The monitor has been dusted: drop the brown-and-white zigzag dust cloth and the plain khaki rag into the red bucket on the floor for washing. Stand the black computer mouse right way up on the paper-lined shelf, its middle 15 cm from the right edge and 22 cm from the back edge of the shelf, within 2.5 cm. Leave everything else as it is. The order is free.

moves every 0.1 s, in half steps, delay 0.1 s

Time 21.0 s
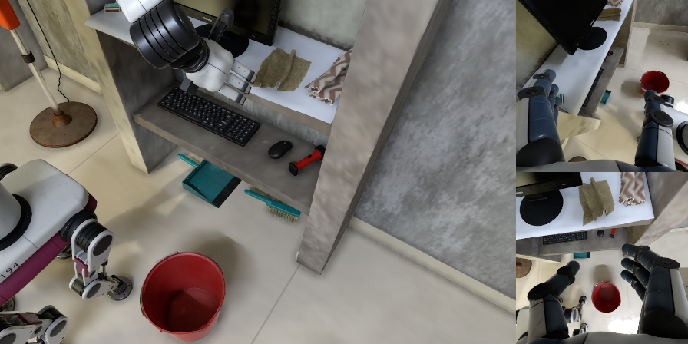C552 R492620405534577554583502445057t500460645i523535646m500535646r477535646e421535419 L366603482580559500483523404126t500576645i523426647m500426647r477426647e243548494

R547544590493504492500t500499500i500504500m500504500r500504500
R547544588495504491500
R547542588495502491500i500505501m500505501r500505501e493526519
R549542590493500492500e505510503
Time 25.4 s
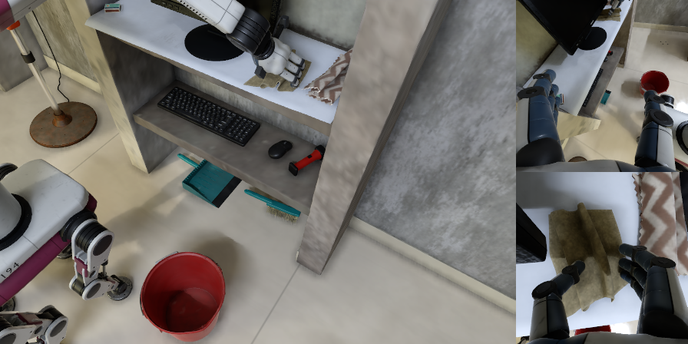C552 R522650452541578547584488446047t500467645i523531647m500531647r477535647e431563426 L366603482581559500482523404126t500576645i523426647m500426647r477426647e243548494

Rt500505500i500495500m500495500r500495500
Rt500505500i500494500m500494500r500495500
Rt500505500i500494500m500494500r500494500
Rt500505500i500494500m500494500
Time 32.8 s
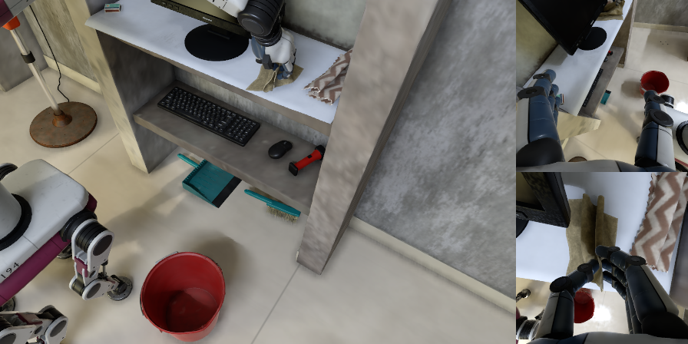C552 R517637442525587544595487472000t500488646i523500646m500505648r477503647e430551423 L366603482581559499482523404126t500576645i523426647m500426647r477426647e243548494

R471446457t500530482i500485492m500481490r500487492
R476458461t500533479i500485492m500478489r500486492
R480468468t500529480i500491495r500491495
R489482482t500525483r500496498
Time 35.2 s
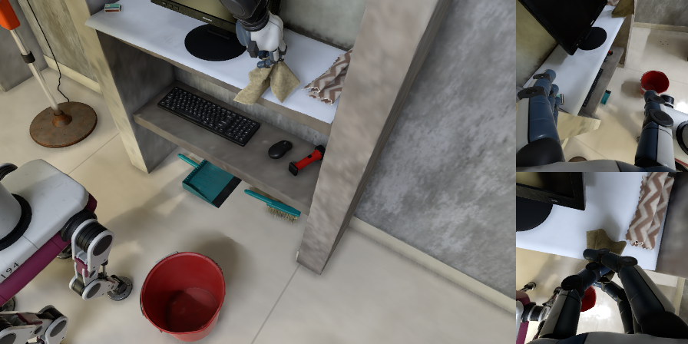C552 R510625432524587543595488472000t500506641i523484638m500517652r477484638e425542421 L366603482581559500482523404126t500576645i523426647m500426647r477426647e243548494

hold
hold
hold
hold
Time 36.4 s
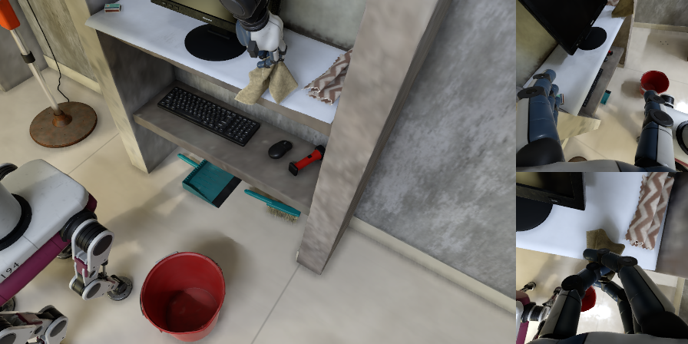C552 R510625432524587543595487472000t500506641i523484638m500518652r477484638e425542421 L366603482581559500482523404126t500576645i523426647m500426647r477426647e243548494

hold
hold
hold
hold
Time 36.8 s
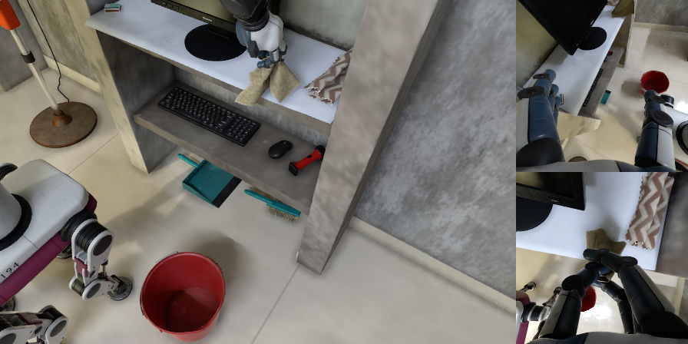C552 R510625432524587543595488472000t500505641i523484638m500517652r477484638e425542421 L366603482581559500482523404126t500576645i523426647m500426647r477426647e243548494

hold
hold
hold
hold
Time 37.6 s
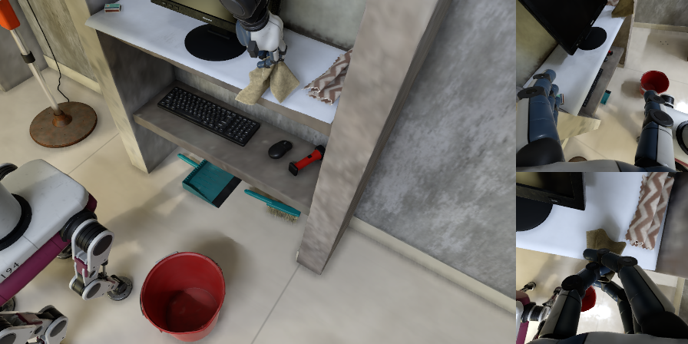C552 R510625432524587543595487472000t500505641i523484638m500517652r477484638e425542421 L366603482581559500482523404126t500576645i523426647m500426647r477426647e243548494

hold
hold
hold
hold
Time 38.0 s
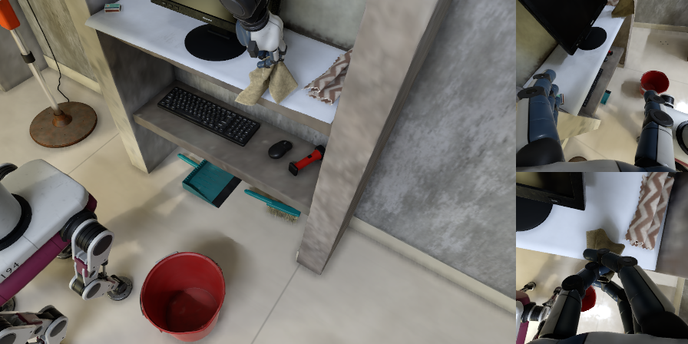C552 R510625432524587543595488472000t500505641i523484638m500517652r477484638e425542421 L366603482581559500482523404126t500576645i523426647m500426647r477426647e243548494

hold
hold
hold
R489502484
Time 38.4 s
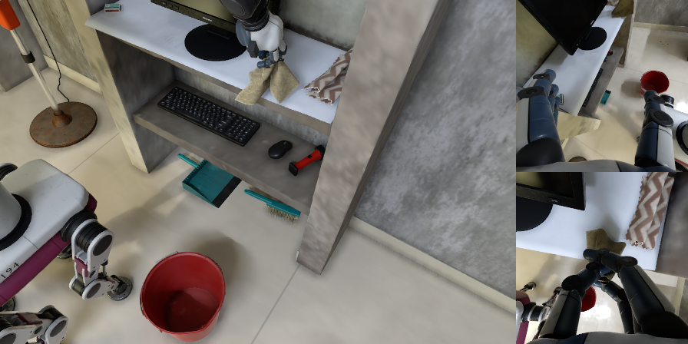C552 R510625432524587543595487472000t500506641i523484638m500518652r477484638e425542421 L366603482581559500482523404126t500576645i523426647m500426647r477426647e243548494

R478508469
R469520457502500499500e496494499
R463538451502502499500e500500500
R457560446503504497500e506508500
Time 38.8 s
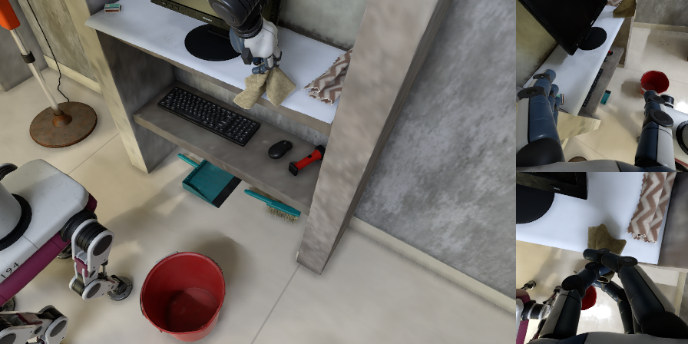C552 R504629423525586544595487471000t500505641i523484638m500517652r477484638e424540421 L366603482581559500482523404126t500576645i523426647m500426647r477426647e243548494

R455578446505504496500e518520499
R456590450505504496500e525532501
R458598456505504496500e532550503
R459600458503504497500
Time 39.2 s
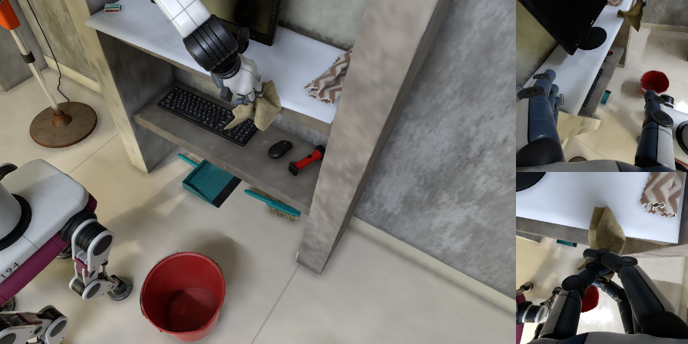C552 R496645414529584546594486468000t500506641i523484638m500518652r477484638e429547421 L366603482580559499482523404126t500576645i523426647m500426647r477426647e243548494

R459598458503504497500
R458596456
R458596456504502499500e536582496
R457594454
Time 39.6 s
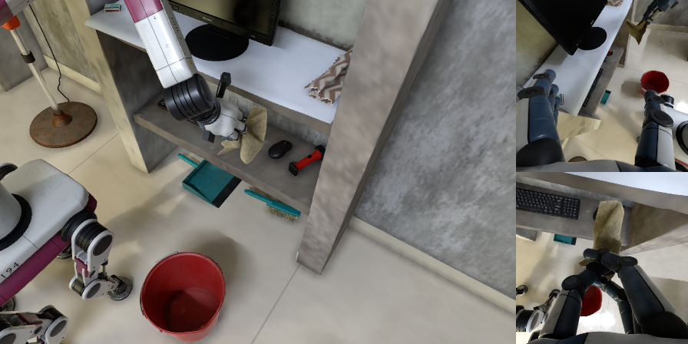C552 R488665405531582548593485465000t500506641i523484638m500518652r477484638e437562420 L366603482581559500482523404126t500576645i523426647m500426647r477426647e243548494

R455592453
R452590449e528590483
R449588446499502498500e523594481
R448584442e520594475
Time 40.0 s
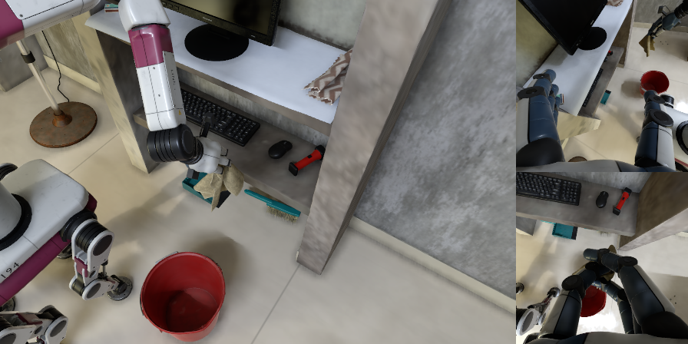C552 R478685395532582548592485465000t500505641i523484638m500517652r477484638e443581417 L366603482580559500482523404126t500576645i523426647m500426647r477426647e243548494

R445580441e518594468
R443578440e512596463
R443578440e507596458
R443578440e501596454
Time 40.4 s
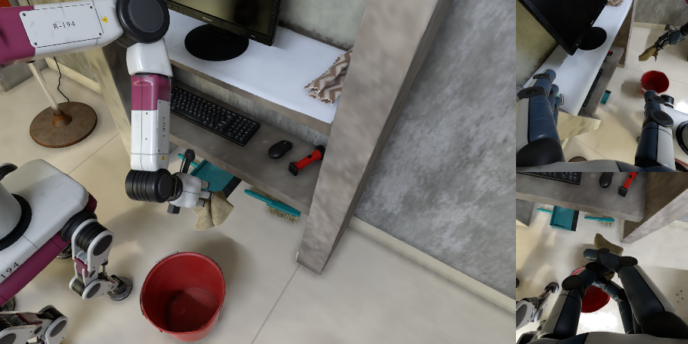C552 R466702382533581548592484464000t500506641i523484638m500518652r477484638e446601410 L366603482581559499482523404126t500576645i523426647m500426647r477426647e243548494

R443578440e496596451
R446582445e489594449
R452588449500502500500e480592447
R460596457e472590448
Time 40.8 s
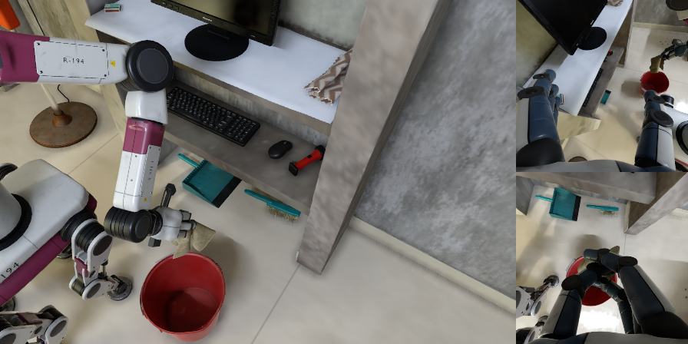C552 R455719370533581548592484464000t500506640i523484638m500518652r477484638e444621399 L366603482580559499482523404126t500576645i523426647m500426647r477426647e243548494

R466602462e468586447
R471606471e461580447
R476606476e457574446
R482606480e453570445
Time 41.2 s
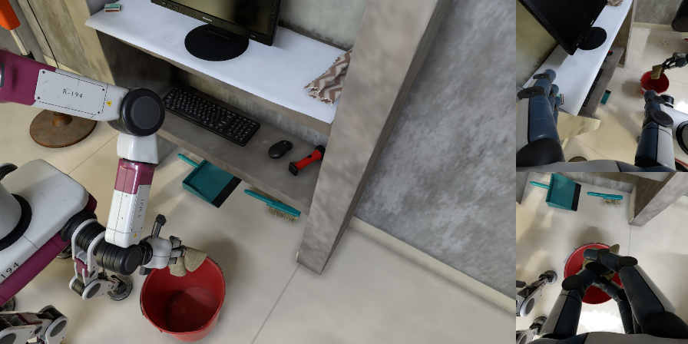C552 R448741363533581549592484463000t500505641i523484638m500517652r477484638e436638387 L366603482581559499482523404126t500576645i523426647m500426647r477426647e243548494

R485604486
R489596491
R494584493
R496572495
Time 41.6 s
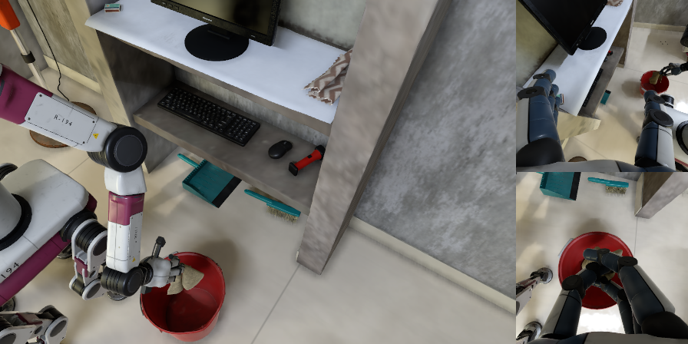C552 R445763360533581549592485463000t500506641i523484638m500518652r477484638e426651375 L366603482580559499482523404126t500576645i523426647m500426647r477426647e243548494

R498560499
R498546501
R500534500
R500518500500500500500
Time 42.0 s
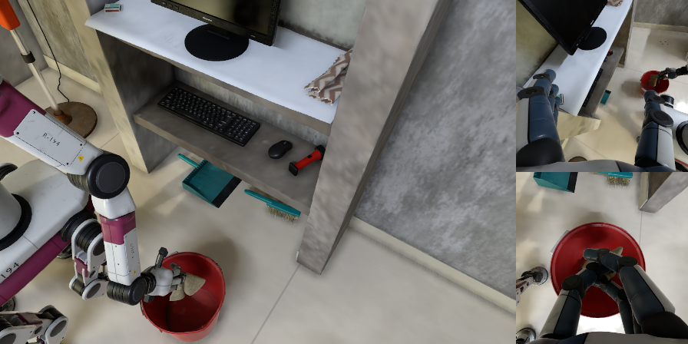C552 R445775360533581548592484463000t500506640i523484638m500518652r477484638e418657365 L366603482580559499482523404126t500576645i523426647m500426647r477426647e243548494

R500506500t500518486
hold
hold
hold
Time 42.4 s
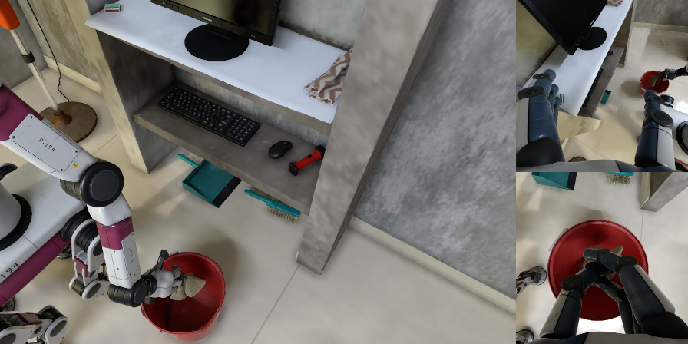C552 R445776359533581548592485463000t500506641i523484638m500518652r477484638e418657364 L366603482581559499482523404126t500576645i523426647m500426647r477426647e243548494

Rm500467485
Rt500512490i500508504m500471487r500508504
Rt500486503i500533510m500497495r500533510
Rt500458506i500551510m500523496r500551510
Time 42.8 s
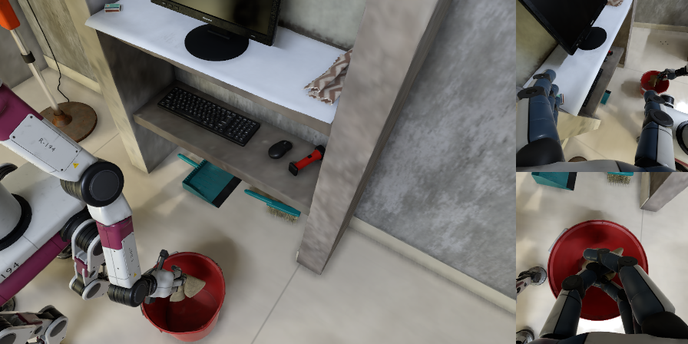C552 R445776359533581548592484463000t500506640i523488640m500518652r477488640e418657364 L366603482581559500482523404126t500576645i523426647m500426647r477426647e243548494

Rt500447505i500551506m500531496r500552506
Rt500454502i500535501m500531497r500535501
Rt500470499i500524498m500519498r500524498
Rt500485498i500513498m500508498
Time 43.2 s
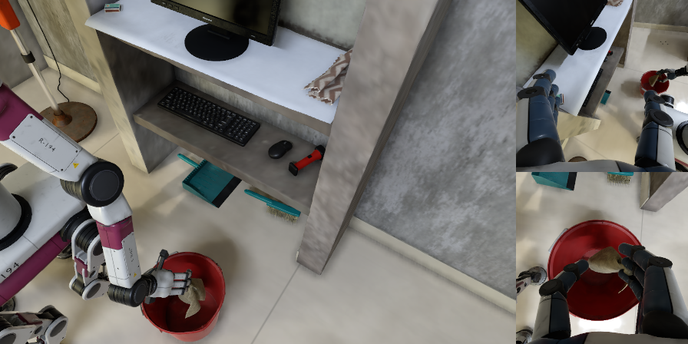C552 R445776359533581548592484463069t500458646i523540648m500545648r477541648e418657364 L366603482581559500482523404126t500576645i523426647m500426647r477426647e243548494

Rt500493499
hold
hold
hold
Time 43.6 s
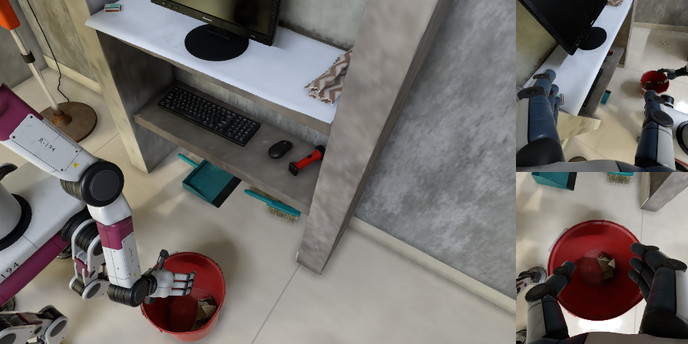C552 R445776360533581548592484463084t500448645i523550647m500550646r477550647e418657364 L366603482581559500482523404126t500576645i523426647m500426647r477426647e243548494

hold
hold
hold
R500482500t500503500i500498500m500498500r500499500
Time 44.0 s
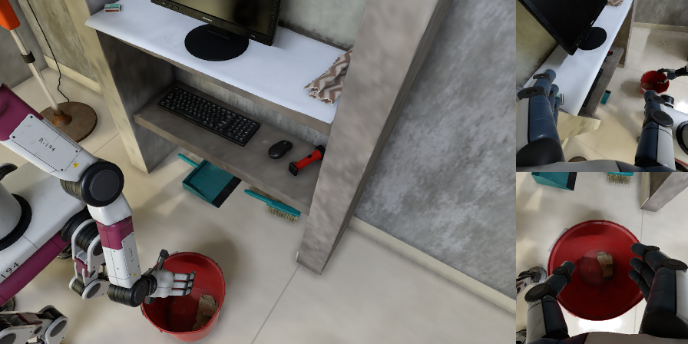C552 R445776359533581548592484463084t500448645i523550647m500550646r477550647e418657364 L366603482581559500482523404126t500576645i523426647m500426647r477426647e243548494

R503460503t500506500i500490500m500489500r500491500
R509438508500502500500i500489500r500489500
R513424515500504500500t500509500i500495500m500494500
R524412524499508498500i500496500m500496500e555442575
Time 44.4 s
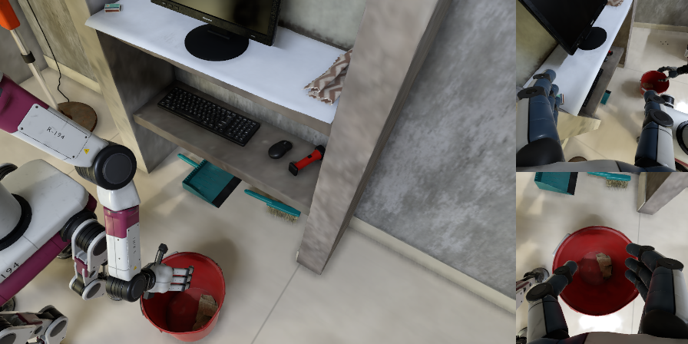C552 R447762362534581547591484461068t500455645i523541647m500541646r477541647e427650376 L366603482581559500483523404126t500576645i523426647m500426647r477426647e243548494

R533406536499510498500t500501500r500499500e556432577
R543408546499512498500t500510499i500491499m500491500r500493499e555424574
R551412552499514498500t500503500i500498500m500498501r500498500e553418566
R556418556499516498500t500516497i500493499m500493499r500492499e547412559
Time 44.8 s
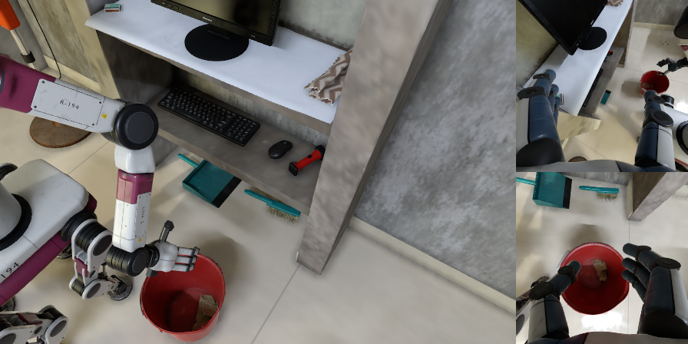C552 R454745370539581544587482454057t500461645i523536646m500536646r477537646e438634392 L366603482581559500483523404126t500576645i523426647m500426647r477426647e243548494

R557420558500518500500t500498500i500503500m500503500r500502500e539408555
R557420558500516500500r500503500
R556418556499514498500t500493501
R555416553499512498500
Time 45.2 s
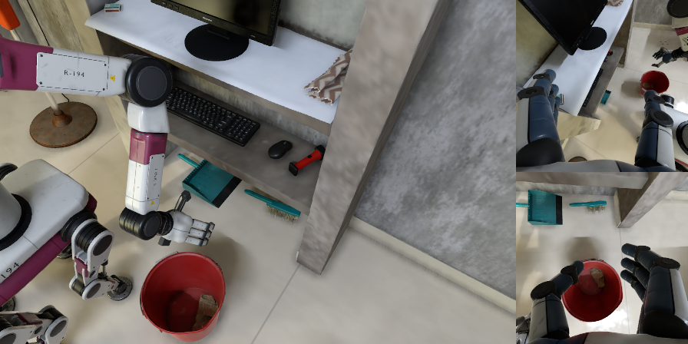C552 R466728382544581538581482445059t500461645i523538646m500538646r477538646e446614402 L366603482581559500483523404126t500576645i523426647m500426647r477426647e243548494

R554412549500512500500
R553410545500510500500e513396530
R550408542500508500500e506396527
R547408540501506502500e504392520
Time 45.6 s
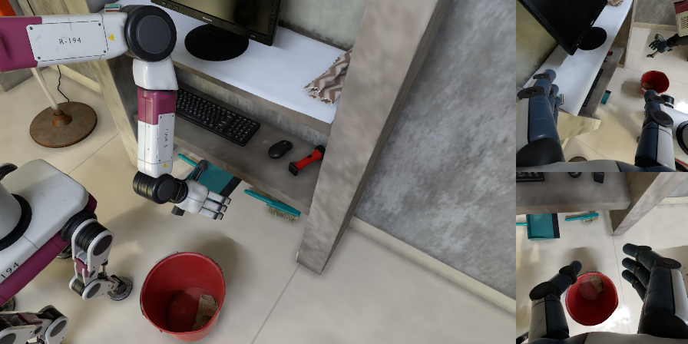C552 R477709392547581535577481439061t500460645i523539646m500538646r477539646e449592409 L366603482581559500483523404126t500576645i523426647m500426647r477426647e243548494

R549406538499506502500e500390513
R548404536e493390506
R546402535501504502500e491390498
R544402531e489392491
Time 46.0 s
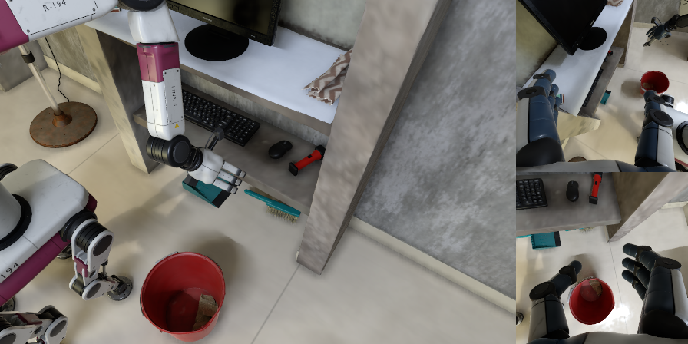C552 R487689399547582533575483436061t500460645i523539646m500538646r477539646e448568410 L366603482581559500482523404126t500576645i523426647m500426647r477426647e243548494

R544402531499502502500e485396484
R547400532499502502500e481398477
R547402532e482402466
R550404535501502502500e483410455
